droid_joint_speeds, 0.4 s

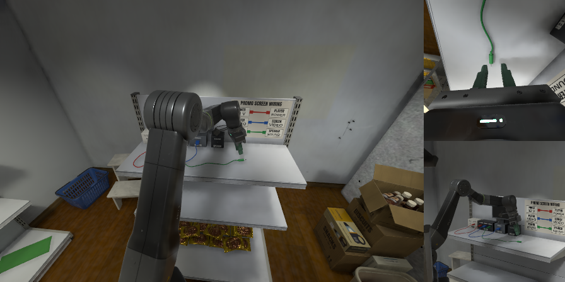R joints 59 42 59 -13 71 62, 288 -599 68, -12 -23 -97, 89 -46 0, 28. Torso joints 480. Base. Camera -103 -63 524, 63 -57 -53, -67 -74 0

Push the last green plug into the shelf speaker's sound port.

[0.04, 0.01, 0.00, -0.02, 0.01, 0.10, 0.75, 0.000, 0.000, 0.000, 0.000]
